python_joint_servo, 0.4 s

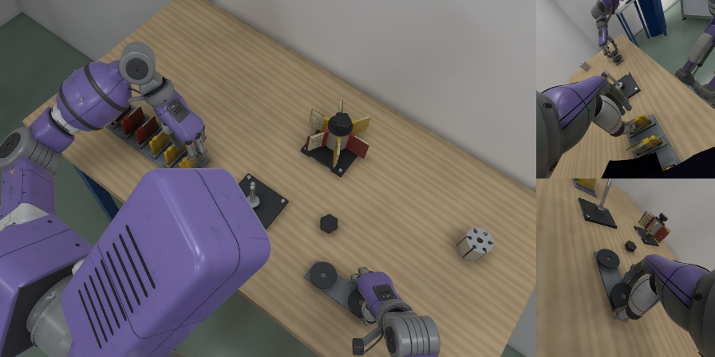R joints 72 80 -46 125 83 -52 -4, 442 -238 875, 1 2 -100, 71 71 2, 53, tips 15 12 125, 24 80 126, 6 80 126, -10 40 66. L joints 81 57 -29 99 104 -97 -54, 467 253 945, 0 0 -100, 0 100 0, 22, tips 15 -28 124, 24 -66 125, 6 -65 125, -10 -40 66. Torso joints 356. Base. Camera 115 -203 1852, 39 26 -88, 60 -80 3
right.servo_j([1.255, 1.393, -0.811, 2.178, 1.452, -0.904, -0.072])
right.gripper.move(0.053)
right.move_thumb(0.015, 0.012, 0.125)
right.move_index(0.024, 0.080, 0.126)
right.move_middle(0.006, 0.080, 0.126)
right.move_ring(-0.010, 0.040, 0.066)
left.servo_j([1.414, 1.000, -0.512, 1.722, 1.823, -1.687, -0.951])
left.gripper.move(0.022)
left.move_thumb(0.015, -0.028, 0.124)
left.move_index(0.024, -0.066, 0.125)
left.move_middle(0.006, -0.065, 0.125)
left.move_ring(-0.010, -0.040, 0.066)
torso.move(0.356)
base.move(0.000, 0.000, 0.000)

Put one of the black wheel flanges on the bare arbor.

right.servo_j([1.257, 1.393, -0.810, 2.179, 1.455, -0.908, -0.071])
right.gripper.move(0.037)
right.move_thumb(0.016, 0.025, 0.123)
right.move_index(0.023, 0.074, 0.125)
right.move_middle(0.006, 0.073, 0.124)
right.move_ring(-0.010, 0.040, 0.063)
left.move_index(0.024, -0.065, 0.125)
left.move_middle(0.006, -0.064, 0.125)
